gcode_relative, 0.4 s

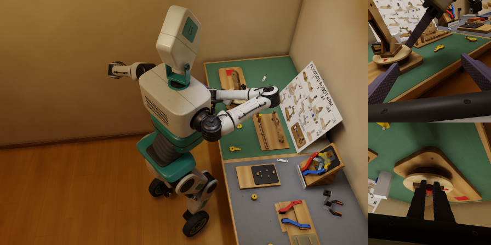R 428 -2 84, 71 13 -70, -18 98 1, 14. L 323 121 80, 33 -93 -18, -94 -33 0, 128. Base. Camera -522 -830 1407, 37 51 -77, 77 -64 -5

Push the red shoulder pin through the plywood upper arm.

T1 G91 G1 X7.0 Y1.6 Z0.1 A0.0 B0.0 C0.0 S0.4
